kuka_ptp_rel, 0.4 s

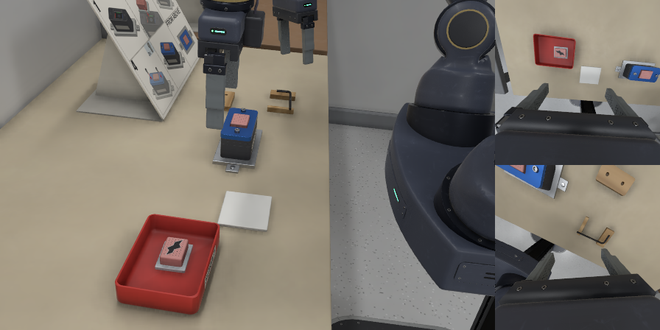R joints 15 16 8 110 -20 64 -25, 370 -274 138, -16 8 -98, 49 -86 -15, 90. L joints -12 21 2 91 -21 73 21, 460 174 233, 0 0 -100, -1 -100 0, 110. Torso joints 537. Base. Camera 376 770 521, 6 -84 -54, -99 -12 6

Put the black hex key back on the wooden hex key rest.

R: PTP_REL {A1 -2.36, A2 -5.25, A3 -1.46, A4 3.48, A5 -0.68, A6 -2.46, A7 14.58}
R: GRIP(99.5)
